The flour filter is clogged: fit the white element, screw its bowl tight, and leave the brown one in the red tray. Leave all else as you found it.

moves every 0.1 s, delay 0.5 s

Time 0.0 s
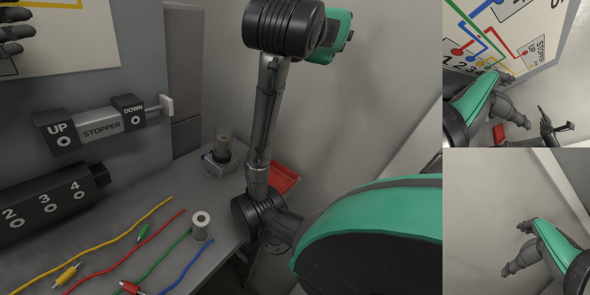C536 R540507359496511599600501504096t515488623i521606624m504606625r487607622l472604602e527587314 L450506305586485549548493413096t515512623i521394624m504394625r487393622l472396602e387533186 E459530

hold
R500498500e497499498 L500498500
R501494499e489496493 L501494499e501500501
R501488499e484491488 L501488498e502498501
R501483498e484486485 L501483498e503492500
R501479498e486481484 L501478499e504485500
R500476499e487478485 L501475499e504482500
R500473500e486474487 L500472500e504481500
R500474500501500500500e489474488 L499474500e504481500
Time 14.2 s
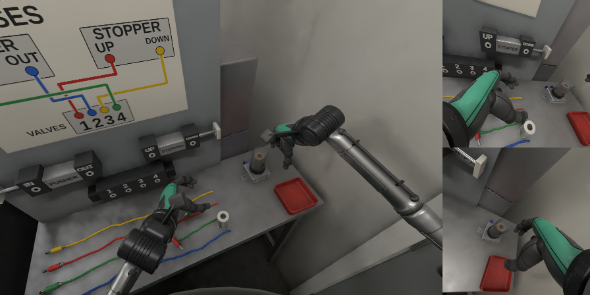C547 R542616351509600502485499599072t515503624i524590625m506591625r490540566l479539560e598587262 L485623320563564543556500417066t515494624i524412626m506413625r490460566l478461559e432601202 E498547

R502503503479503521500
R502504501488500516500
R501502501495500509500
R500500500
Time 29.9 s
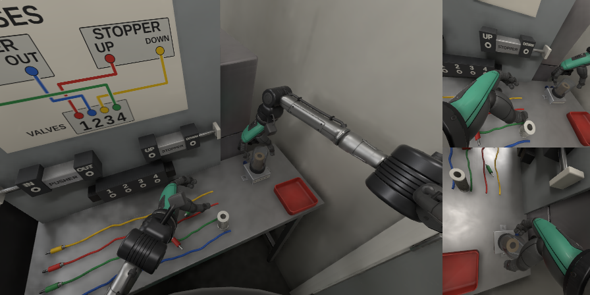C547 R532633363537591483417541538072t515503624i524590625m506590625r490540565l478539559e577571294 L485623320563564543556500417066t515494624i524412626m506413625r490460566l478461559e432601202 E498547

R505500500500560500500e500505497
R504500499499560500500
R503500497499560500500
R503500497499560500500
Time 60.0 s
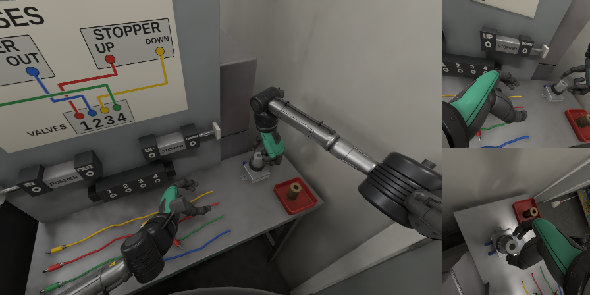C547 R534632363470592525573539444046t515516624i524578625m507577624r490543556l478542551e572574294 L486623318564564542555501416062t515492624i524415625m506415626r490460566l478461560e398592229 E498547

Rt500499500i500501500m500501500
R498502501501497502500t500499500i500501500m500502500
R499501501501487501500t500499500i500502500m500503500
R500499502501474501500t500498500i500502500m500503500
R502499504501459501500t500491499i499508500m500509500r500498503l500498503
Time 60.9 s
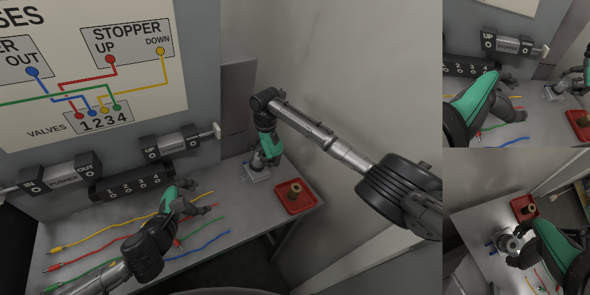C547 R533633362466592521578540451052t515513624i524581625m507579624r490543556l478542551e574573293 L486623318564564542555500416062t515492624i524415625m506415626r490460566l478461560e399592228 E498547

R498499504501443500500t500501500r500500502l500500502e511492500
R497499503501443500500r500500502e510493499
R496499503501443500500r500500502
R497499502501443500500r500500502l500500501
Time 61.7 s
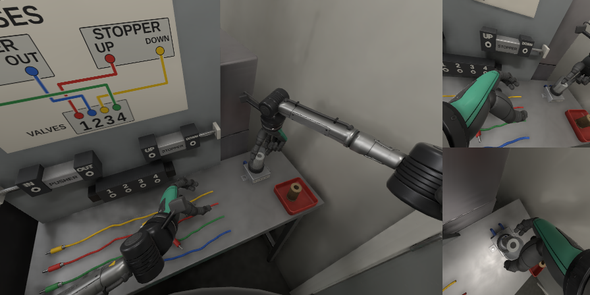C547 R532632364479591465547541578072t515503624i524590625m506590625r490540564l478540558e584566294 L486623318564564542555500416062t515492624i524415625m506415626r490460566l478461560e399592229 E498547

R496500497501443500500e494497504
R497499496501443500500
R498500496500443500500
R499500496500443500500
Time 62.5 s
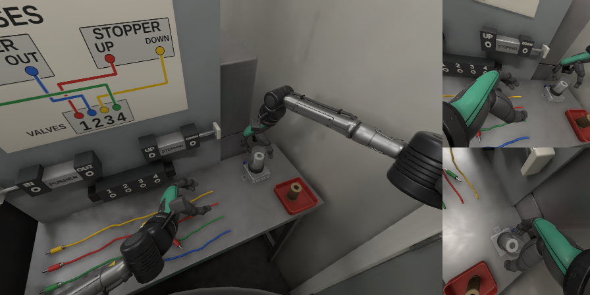C547 R531632363537591483418541539072t515503624i524590625m506590625r490540566l479539559e580563297 L486623318564564542555500416062t515492624i524415625m506415626r490460566l478461560e399592229 E498547

R503499497501443500500e495495504
R503500497500443500500
R504500498500444499500
R504500499500451500500
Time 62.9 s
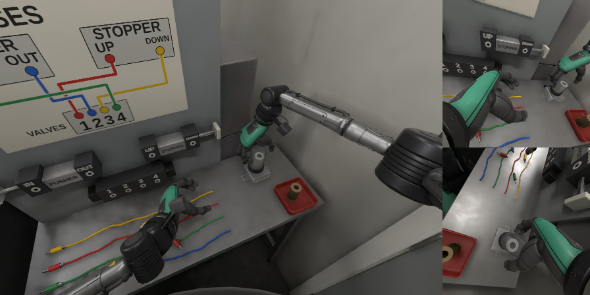C547 R532632363537591516416541465072t515503624i524590625m506590625r490540566l479539559e576562299 L486623318564564542555500416062t515492624i524415625m506415626r490460566l478461560e399592229 E498547

R504500500500461500500
R502500500500478500500
R500500500500492499500
hold
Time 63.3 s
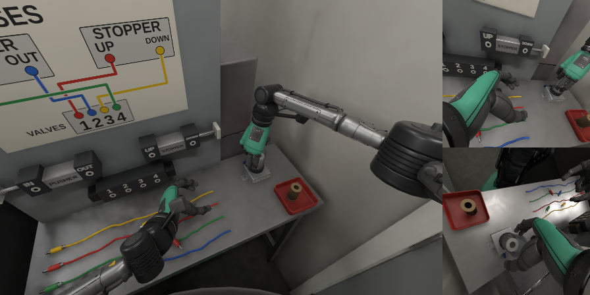C547 R532632362513591538470541414072t515503624i524590625m506590625r490540566l479539560e575560300 L486623318564564542555500416062t515492624i524415625m506415626r490460566l478461560e399592229 E498547

hold
Rt500504500i500496500m500497500
R500500500500501501500t500510500i500491500m500492500
R500500500500502501500t500514500i500487500m500488500
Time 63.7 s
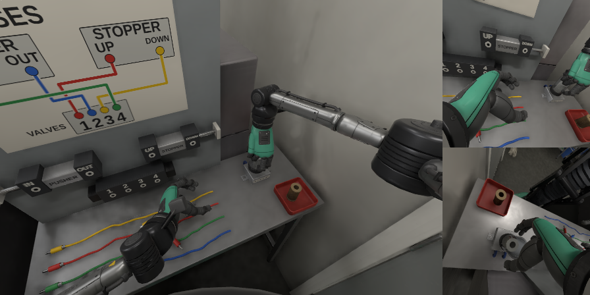C547 R532632362494591540511540409072t515503624i524590625m506590625r490540566l479539560e575560300 L486623318564564542555500416062t515492624i524415625m506415626r490460566l478461560e399592229 E498547

Rt500513500i500488500m500488500
R500500500500501500500t500501500m500495500
R500500500500503500500t500511499i500497500m500496499r500500499l500500499
R499500500500514500500t501524496i499492499m500491497r500500497l500500497e499498501
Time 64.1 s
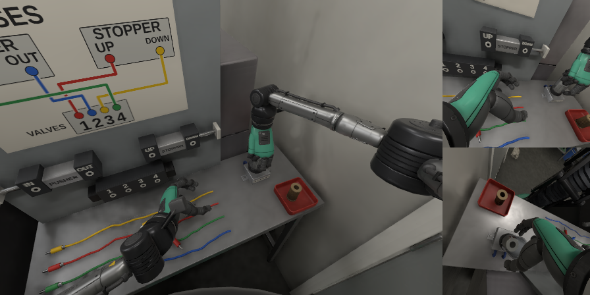C547 R532632362495591540512540409065t515507624i523586625m506587625r490540566l479539559e575560300 L486623318564564542555500416062t515492624i524415625m506415626r490460566l478461560e399592229 E498547

R497500500500526500500t503535492i499488498m500486496
R496500501500540500500t503531493i498486498m500485496r500500497
R496501502500551500500t503531493i498481497m500480495r500500497l501501498
R497501503500557500500t503529493l501501498
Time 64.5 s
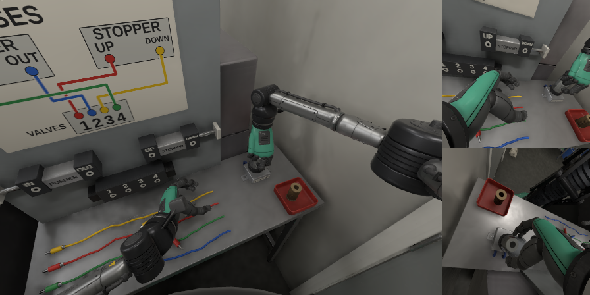C547 R532632362496592540509540409053t515511624i524578625m506581626r490540566l479539559e575560300 L486623318564564542555500416062t515492624i524415625m506415626r490460566l478461560e399592229 E498547

R497501504500557500500r500500497l501501498e506503497
R499501504500557501500t503530493r500500497l500500498e510502497
R500501505500557501500
R500500505500557500500r500501497l500500498
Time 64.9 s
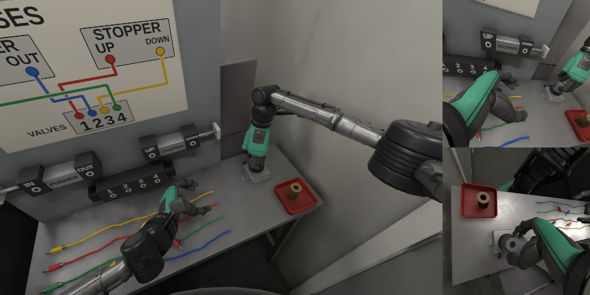C547 R532632362518591536461540417048t515517624i524579625m506582625r490540562l479539556e574561300 L486623318564564542555500416062t515492624i524415625m506415626r490460566l478461560e399592229 E498547

R502500506500557499500
R503501505500557500500
R504501504500557500500t502530492r499501499l500501499
R505500503500557499500e512499495
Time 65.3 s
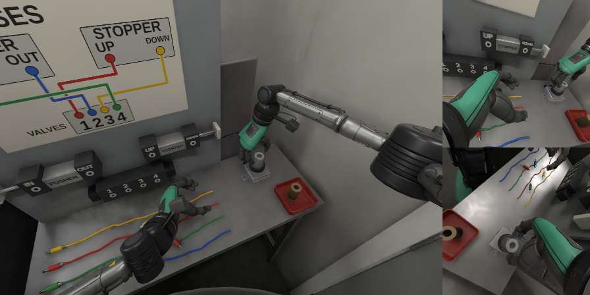C547 R531632363538592511412540473047t516517624i524578626m506581625r491540559l479540554e577562299 L486623318564564542555500416062t515492624i524415625m506415626r490460566l478461560e399592229 E498547

R505501503500558499500e510499496
R506501502499558499500r500502499l500501499e508500496
R506501500499557500500
R506501498499557499500
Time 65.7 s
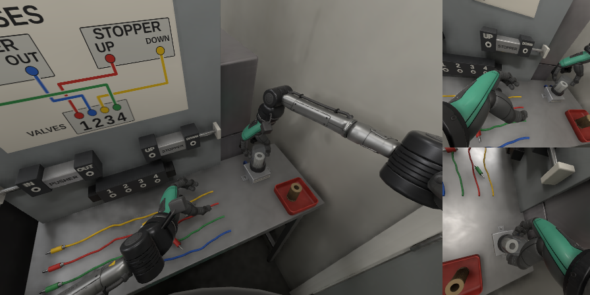C547 R531632363536592482417540539047t516517624i524578626m506581625r491541557l479540552e580563297 L486623318564564542555500416062t515492624i524415625m506415626r490460566l478461560e399592229 E498547

R505501497498557499500
R504501496498557500500
R503502495498557500500
R502502494498557500500e492505501
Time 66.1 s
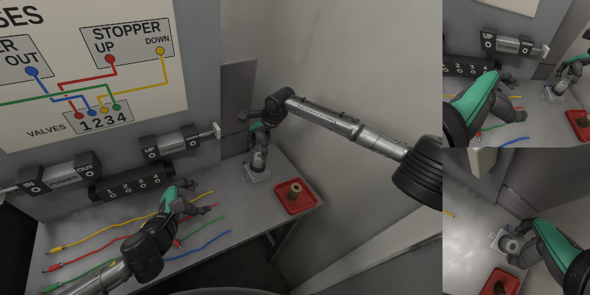C547 R532632364507592461483540590047t515518624i524578626m506581625r490543556l478542551e585564294 L486623318564564542555500416062t515492624i524415625m506415626r490460566l478461560e399592228 E498547

R501502493497557500500
R500502492497557501500
R498502492498557501500
R496502492498557501500
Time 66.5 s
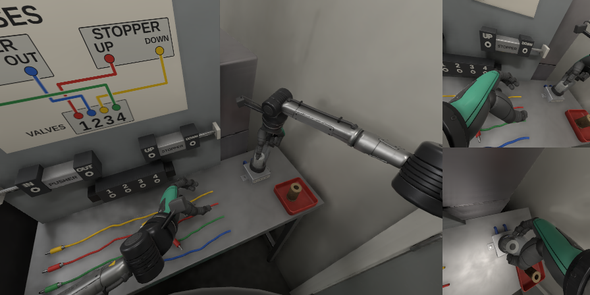C547 R533632364475592469555540573047t515518624i524578626m506581625r490543556l478542551e584567293 L486623318564564542555500416062t515492624i524415625m506415626r490460566l478461560e398592228 E498547

R495503493498555502500e483508501
R494503494499548502500e486506501
R493503496499539502500t504529492
R494503498499523502500
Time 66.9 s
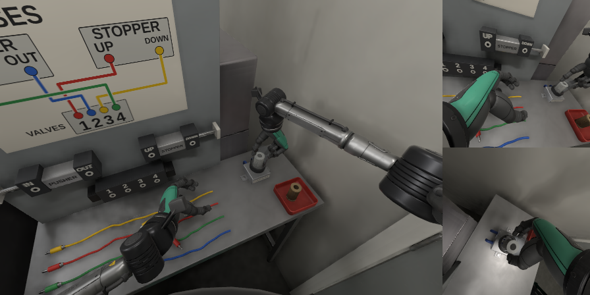C547 R534632364460592498592540508047t515518624i524578626m506581625r490543556l478542551e579570294 L486623318564564542555500416062t515492624i524415625m506415626r490460566l478461560e398592229 E498547

hold
hold
hold
R495502501t501515498i499491499m500490499
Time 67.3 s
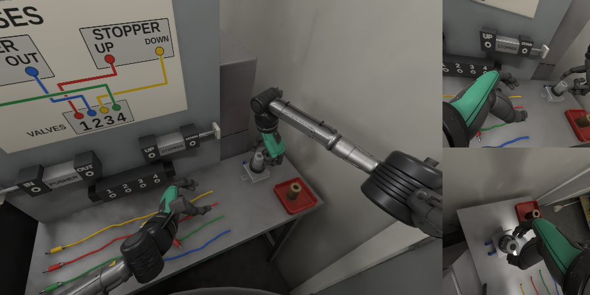C547 R534633363469592524575539446046t515518624i524578626m506581625r490543556l478542551e573573294 L486623318564564542555501416062t515492624i524415625m506415626r490460566l478461560e398592229 E498547

Rt499500500i500499500m500499500
R496502501501498502500t500499500i500501500m500501500
R496502501501496502500t500499500i500501500m500502500
R498501502501486502500t500499500i500502500m500502500
R500500502501473501500t500499500i500502500m500502500
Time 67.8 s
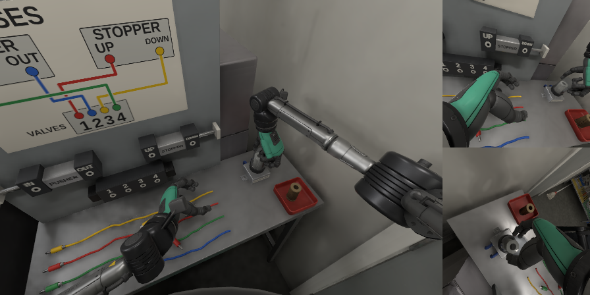C547 R534632363471592526570539441046t517518624i524578626m506581625r490543556l478542551e572573294 L486623318564564542555501416062t515492624i524415625m506415626r490460566l478461560e398592229 E498547

R501500503501458501500t499491500i499507500m500508500r500498504l500499503
R500500504500448500500t498486499i499511499m500512500
R501500505500444500500t498488500m500509501r500498507l501498506e515489501
R500499505501443500500t499495500i499503500m500502500r500500504l500499503e516488501
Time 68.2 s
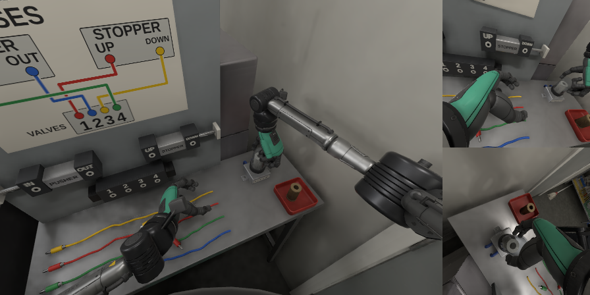C547 R533633363469592525572540444052t517515624i525581626m506583625r490543556l478542551e573573294 L486623318564564542555500416062t515492624i524415625m506415626r490460566l478461560e399592229 E498547

R499499504501443500500t499501500m500496500r500500504l500500503e515490500
R497498504501443500500i500498501r500500502l500500502
R497499503501443500500t500502500r500500502
R496499502501443500500i500499500r500500502
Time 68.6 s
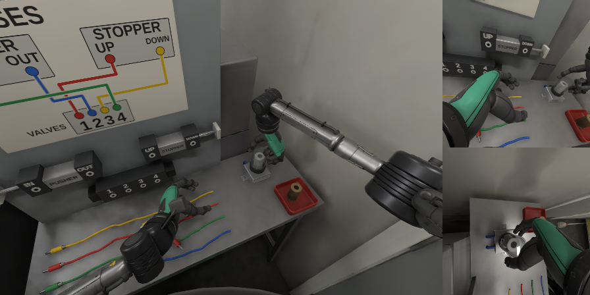C547 R533633363460591501591540498071t516505624i524590625m506593625r490541559l478541553e578570294 L486623318564564542555500416062t515492624i524415625m506415626r490460566l478461560e399592229 E498547

R497500501501443500500l500500501
R496499501501443500500r500499501e502494502
R495499500501443500500r500499501e500492504
R495499500501443500500l501499501
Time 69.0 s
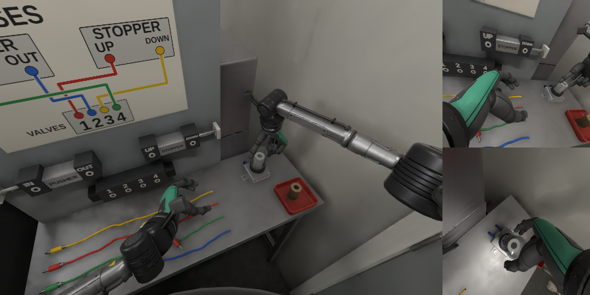C547 R533633364469591473569541559073t515503624i523591625m506591625r490541564l478540557e583567294 L486623318564564542555500416062t515492624i524415625m506415626r490460566l478461560e398592229 E498547

R496500498501443500500
R497499497501443500500
R498500496501443500500
R498500496501443500500
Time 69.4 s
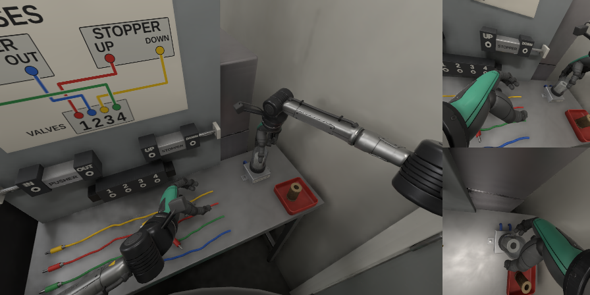C547 R532633364503591459493541591071t515504624i523590626m506590625r490541566l478540559e584564295 L486623318564564542555500416062t515492624i524415625m506415626r490460566l478461560e399592229 E498547

R498500496500442500500
R500500496500442499500e489494505
R500500495501443500500e491494506
R502499496501443500500e492495505
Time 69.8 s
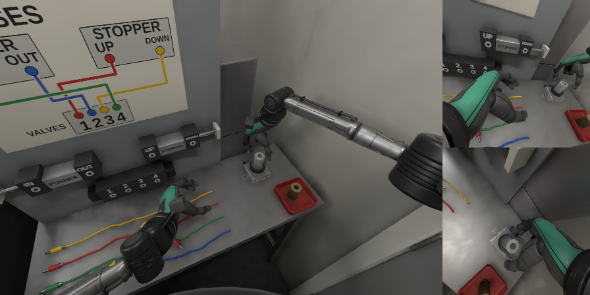C547 R532633363532591475427541556071t515504624i523590626m506590625r490540566l479539559e581563296 L486623318564564542555500416062t515492624i524415625m506415626r490460566l478461560e399592229 E498547

R502500496500443500500e491497504
R503499497500443499500e493495503
R504500497501443499500
R504500498501444500500
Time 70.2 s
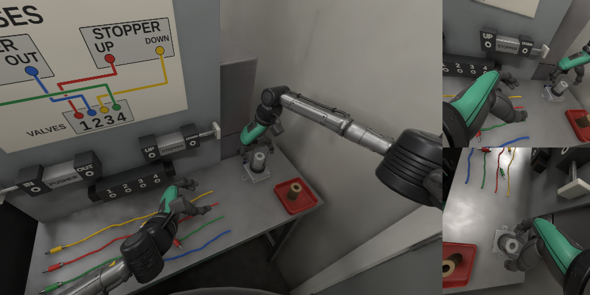C547 R531633363541591503409541492071t515504624i523590626m506590625r490540566l479539559e578563298 L486623318564564542555500416062t515492624i524415625m506415626r490460566l478461560e399592229 E498547

R504500499500451500500
R503499500500461499500
R502500500500477499500
hold
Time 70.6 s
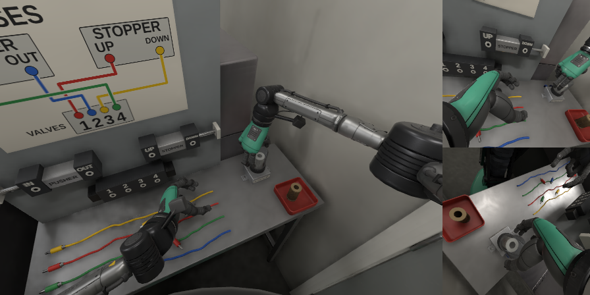C547 R532633362521591535453541422071t515504624i523590626m506590625r490540566l479539559e575560300 L486623318564564542555500416062t515492624i524415625m506415626r490460566l478461560e399592229 E498547

R500500500
hold
Rt500504500i500498500m500497500
Rt500510500i500492500m500492500
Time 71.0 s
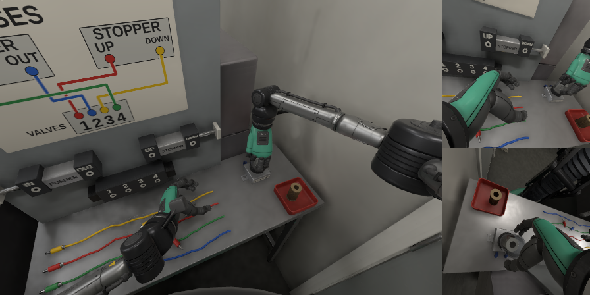C547 R532633362496591541510541409071t515504624i523590626m506590625r490540566l479539559e575559300 L486623318564564542555500416062t515492624i524415625m506415626r490460566l478461560e399592229 E498547

R500500500500501500500t500513500i500489500m500488500
Rt500512500i500489500m500488500
R500500500500501500500t500499500i500492500m500488500
R500499500500502500500t501510499i500495499m500497499r500500499l500500499
R499499500500504500500t502524496i499490498m500492497r500500497l500500497
